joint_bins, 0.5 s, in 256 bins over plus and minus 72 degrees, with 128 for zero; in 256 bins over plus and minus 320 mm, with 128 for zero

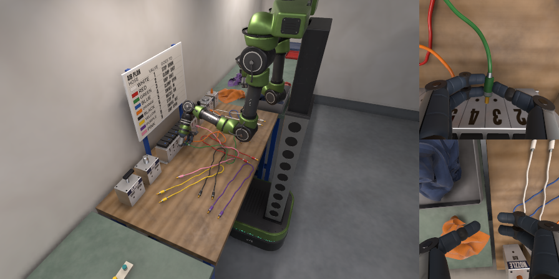R joints 29 -12 133 -37 -101 -134, 300 -421 173, -10 0 -99, 0 100 0, 26, tips 0 -22 130, 12 21 131, -12 21 131. L joints -6 -2 104 -40 -100 -97, 454 252 64, 0 -1 -100, 9 100 -1, 8, tips 0 12 127, 12 -13 130, -12 -13 130. Torso joints 707. Base. Camera -145 1180 969, 34 -71 -62, -91 -41 -3

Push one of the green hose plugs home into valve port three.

128 128 128 128 128 128 54 128 128 128 128 128 128 128 128 128 129 129 123 128 131 130 0 128 128 128 128 128 128 128 128 128 128 128 128 128
